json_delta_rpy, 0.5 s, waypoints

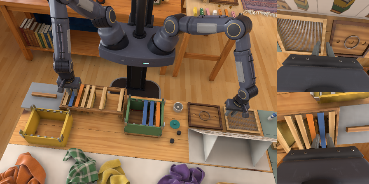R 410 -321 117, 0 0 -100, 0 -100 0, 23. L 400 565 60, 0 0 -100, 0 -100 0, 21. Camera 1058 42 1122, -57 -1 -82, -9 99 6

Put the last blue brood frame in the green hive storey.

{"right": {"position": {"x": -2.7, "y": 1.3, "z": -11.8}}, "left": {"position": {"x": 0.2, "y": 0.1, "z": -0.4}, "rotation": {"roll": -0.4, "pitch": 0.0, "yaw": -0.2}, "grip": 0.28}}
